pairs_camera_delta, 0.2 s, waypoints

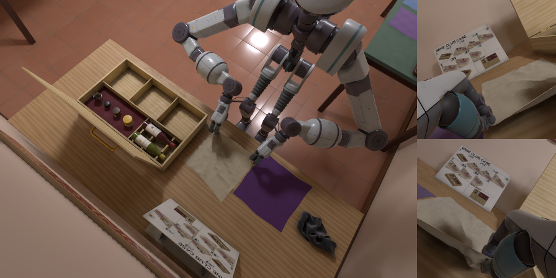R 40 -45 1477, -20 63 75, -49 59 -64, 0, tips 19 51 153, 29 63 155, 6 61 152. L 240 101 1431, -37 50 78, 56 -55 62, 0, tips 18 -62 149, 31 -62 155, 3 -61 154. Base. Camera 2197, 8 -40 -91

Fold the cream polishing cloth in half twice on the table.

R: position x=-1 y=+1 z=+0 rotation rx=-0.1 ry=+0.0 rz=+0.0 grip=+21 thumb thumb_x=+2 thumb_y=-25 thumb_z=+1 index index_x=+1 index_y=+27 index_z=+1 middle middle_x=+0 middle_y=+31 middle_z=+3 | L: position x=+0 y=+0 z=+0 grip=+17 thumb thumb_x=+4 thumb_y=+29 thumb_z=+4 index index_x=-1 index_y=-27 index_z=+1 middle middle_x=+0 middle_y=-32 middle_z=+3 | base forward=+0 left=+0 turn_left=+0.0
